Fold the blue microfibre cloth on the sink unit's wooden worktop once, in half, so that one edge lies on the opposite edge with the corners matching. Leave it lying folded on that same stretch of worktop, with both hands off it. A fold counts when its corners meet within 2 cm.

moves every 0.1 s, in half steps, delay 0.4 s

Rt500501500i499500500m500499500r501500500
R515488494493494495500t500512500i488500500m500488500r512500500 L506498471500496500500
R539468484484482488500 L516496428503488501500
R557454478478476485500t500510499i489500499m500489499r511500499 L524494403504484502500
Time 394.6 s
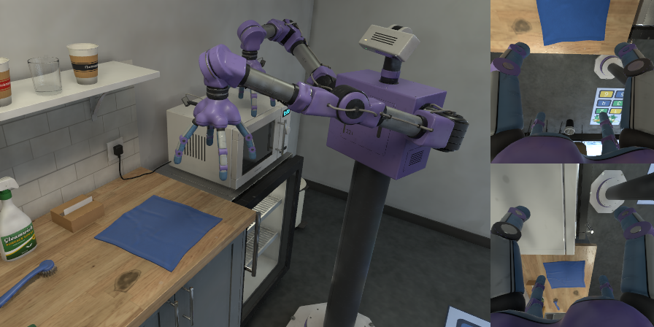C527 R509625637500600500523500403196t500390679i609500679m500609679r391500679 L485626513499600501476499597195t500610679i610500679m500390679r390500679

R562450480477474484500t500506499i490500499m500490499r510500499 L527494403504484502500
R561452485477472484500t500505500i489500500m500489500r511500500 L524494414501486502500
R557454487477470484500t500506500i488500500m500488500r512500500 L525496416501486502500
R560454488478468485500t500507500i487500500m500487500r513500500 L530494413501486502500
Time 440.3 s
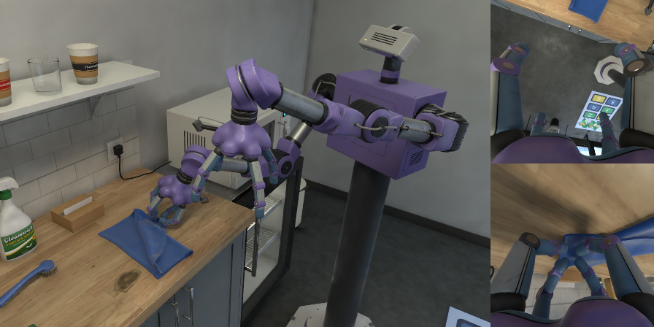C527 R432706549449586496445463425017t500478670i516500666m500515666r484500666 L501623466495600504451494587195t500610679i610500679m500390679r390500679

R505504497t500500501i499500501m500499501r501500501
R507504496t500499503i501500503m500502503r499500503
R506506494t500502500i496500499m500496499r504500499
R506506494t500511496i484500492m500484492r516500492
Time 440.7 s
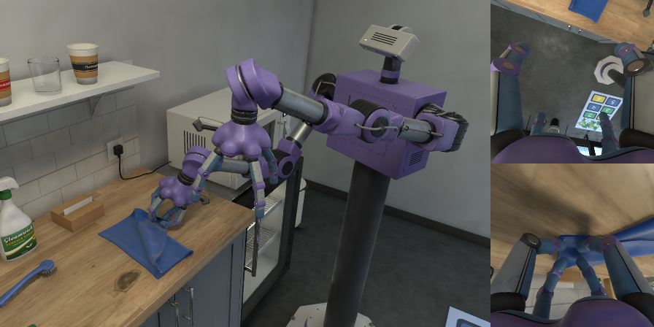C527 R433707548449586496445463425035t500471676i525500675m500525675r475500676 L501623466495600504451494587195t500610679i610500679m500390679r390500679

R506506494t500520489i471500482m500470482r530500482
R506506494t500519489i472500482m500471482r529500482
R505502493t500510494i485500491m500485491r515500491
R504502495t500491508i512502510m500512510r488501510
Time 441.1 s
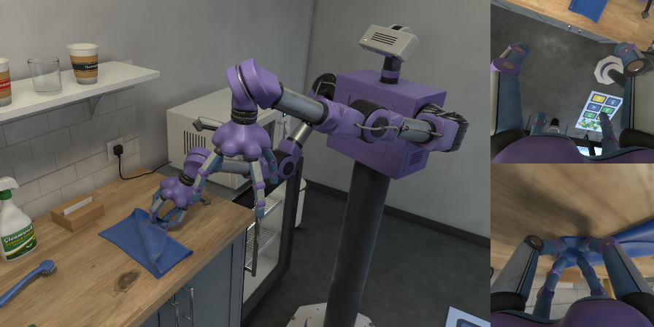C527 R434707547449586496445463425031t500474677i524500677m500525677r475500678 L501623466495600504451494587195t500610679i610500679m500390679r390500679

R504502495t500498508i506502510m500506510r494502510
R504504495t500501506i504501508m500503508r491501508
R506504494t500500502i500500502m500499502r501500502
R504506495t500503501i496500500m500494500r505500500
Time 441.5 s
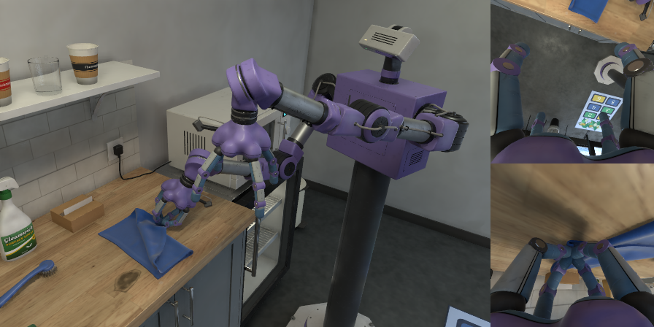C527 R436708546449586496445463425004t500486671i509498669m500510670r491499670 L501623466495600504451494587195t500610679i610500679m500390679r390500679

R504508495t500503501i495500500m500494499
Rm500494500r505500500
R502504499500498500500t500503501i495500500m500494499r506500499
R499492498503490501500t500504501i494499500m500492500r507500499
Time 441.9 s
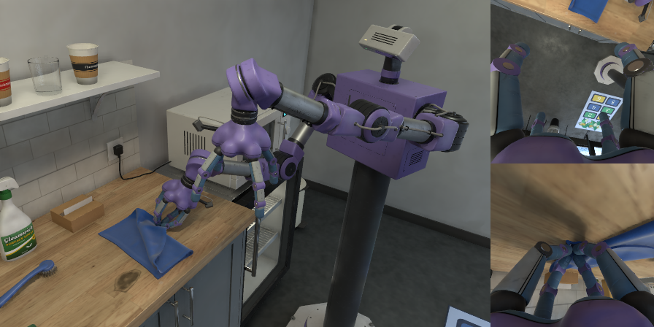C527 R437708545448586496445463425009t500487677i515500679m500515679r484500679 L501623466495600504451494587195t500610679i610500679m500390679r390500679

R495480499505480501500t500504500i493499500m500491500r508500499
R484462493505476501500t500507500i491500500m500490499r510500500
R474448487506476503500t500508499i489500498m500490497r512500498
R457440479505476504500t500515492i477500489m500478489r521500488
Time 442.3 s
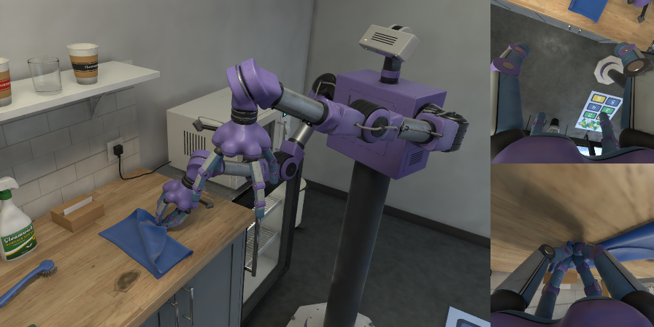C527 R437708544448586495446463424002t500491679i512501680m500512681r487500681 L501623466495600504451494587195t500610679i610500679m500390679r390500679

R442440472504478507500t500524484i462500477m500462477r538500477
R427452471502480508500t500532477i451500466m500451466r548500466
R420468470502480511500t500531478
R416484471502482511500t500503497i493500497m500494497r507500497
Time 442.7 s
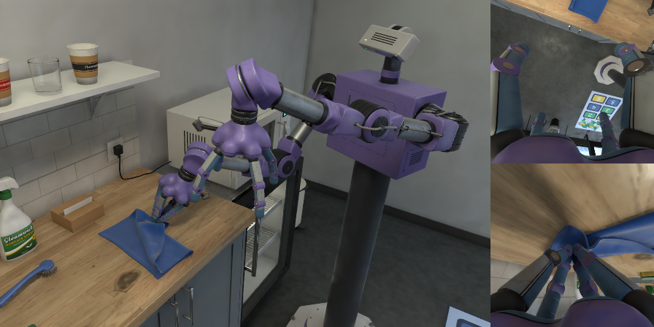C527 R433699542448585491461466414001t500490683i512500684m500511684r488500684 L501623466495600504451494587195t500610679i610500679m500390679r390500679

R422494474499486510500i496500495m500498496r504501495
R451498484t500504497r505501495
R484500496498496504500t500508496i490500492m500491493r511501492
Rt500511494i483500489m500484490r518500489
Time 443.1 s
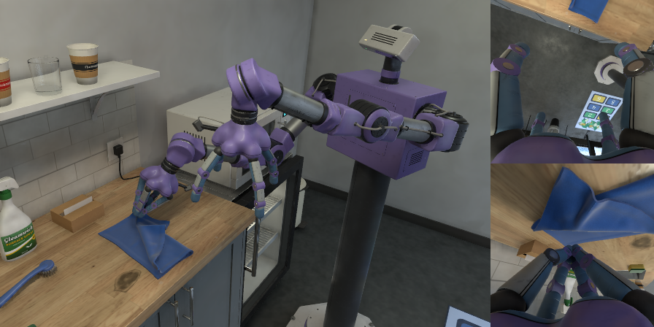C527 R418691535445582485476467409000t500491681i510500684m500508683r490499684 L501623466495600504451494587195t500610679i610500679m500390679r390500679

Rt500508496i487499493m500488493r513499493
Rt500504498i492500496m500493496r508499496
Rm501493496r508500496
Rt500503498r508500496
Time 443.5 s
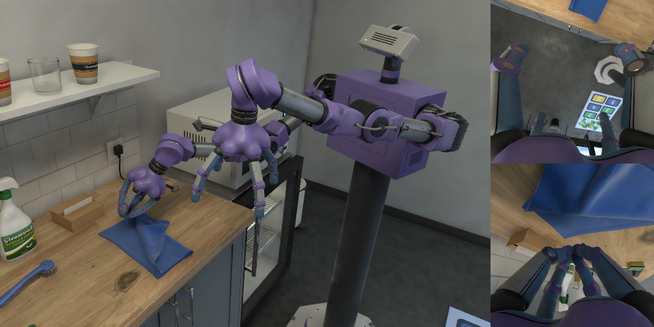C527 R409690533443580482482466408000t500491680i512501682m500511682r488501682 L501623466495600504451494587195t500610679i610500679m500390679r390500679

Ri492500496m500493496
hold
R507500505499504498500t500498499i498500497m500498497r502500497
R521500516498510497500t500481501i516500499m500516500r484500499
R529502522498514497500t500466500i534500498m500527498r468500499
R532500523498516497500t500467500i537500499m500533499r464500499
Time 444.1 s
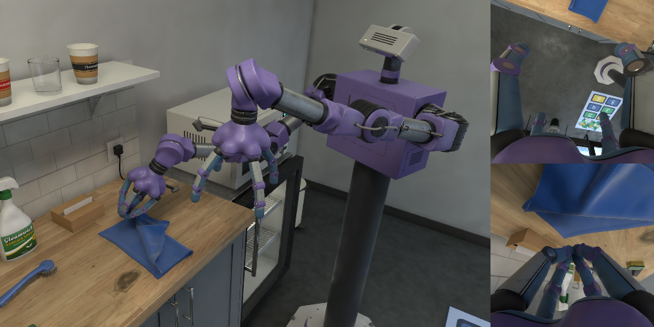C527 R409690533443580481482466408001t500491680i512501682m500511681r488501682 L501623466495600504451494587195t500610679i610500679m500390679r390500679

R532500523497516495500t500476498m500528499r473500499
R533500525497514495500
R533502525497514495500i504499499r495500499
R532502523499516494500
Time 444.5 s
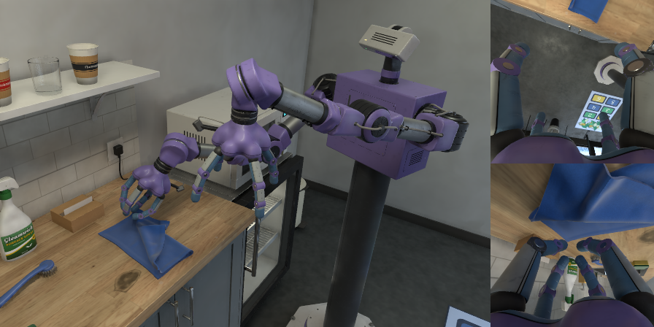C527 R413690536443581484475465410042t500466680i532501680m500528679r469501681 L501623466495600504451494587195t500610679i610500679m500390679r390500679

R532502523499516494500i499499499m500501500r500499499
R533500525499516494500t500501500
R533502525497516495500m500499500
R532502523497514495500
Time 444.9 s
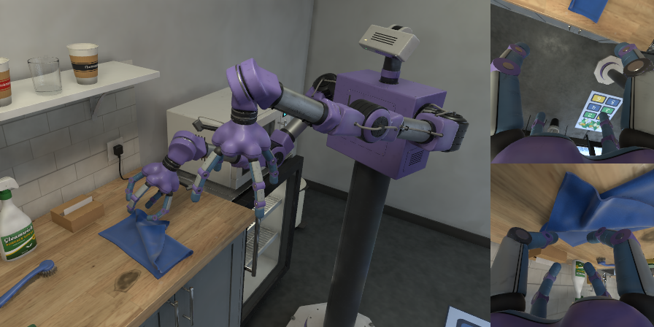C527 R420690542444582488464463414081t500450679i550501679m500550679r450501679 L501623466495600504451494587195t500610679i610500679m500390679r390500679

R532508523499514494500
R529512522499516494500
R521510516500512496500
hold
